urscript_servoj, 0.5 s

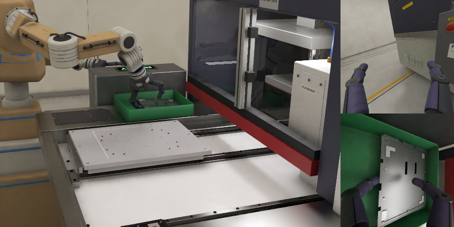R joints 61 72 -51 93 -68 5 103, 462 -411 834, 41 37 -83, 90 -1 45, 64, tips 0 -42 142, 0 39 139. L joints 6 32 3 86 -37 15 108, 525 300 806, 82 -56 -7, -57 -81 -14, 126, tips 0 75 146, 0 -74 147. Torso joints 397. Camera -52 -2065 1340, 32 90 -30, 94 -33 1
servoj([1.0627, 1.2607, -0.8875, 1.6311, -1.1790, 0.0900, 1.7913]) # right
rq_move(126) # right
set_thumb([0.000, -0.042, 0.142]) # right
set_index([0.000, 0.039, 0.139]) # right
servoj([0.1085, 0.5529, 0.0537, 1.5052, -0.6463, 0.2545, 1.8799]) # left
rq_move(0) # left
set_thumb([0.000, 0.075, 0.146]) # left
set_index([0.000, -0.074, 0.147]) # left
set_torso([0.397])

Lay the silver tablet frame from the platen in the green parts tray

servoj([1.0819, 1.2763, -0.8797, 1.6502, -1.2220, 0.1000, 1.8104]) # right
rq_move(101) # right
set_thumb([0.000, -0.048, 0.146]) # right
set_index([0.000, 0.048, 0.147]) # right
